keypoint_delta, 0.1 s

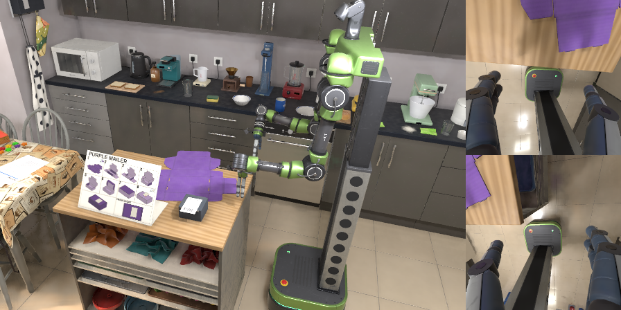R 182 1137 1915, -4 98 -17, 23 17 96, 126, tips 0 -75 146, 12 74 147, -12 74 147. L 95 1137 1565, 4 99 17, 23 -17 96, 126, tips 0 75 145, 12 -74 147, -12 -74 147. Base. Camera 1249, 2 52 85, 100 -4 0

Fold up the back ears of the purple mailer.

R500500501500500499500501499i500500500m500500500 L500500501500500500500500499 B512454543
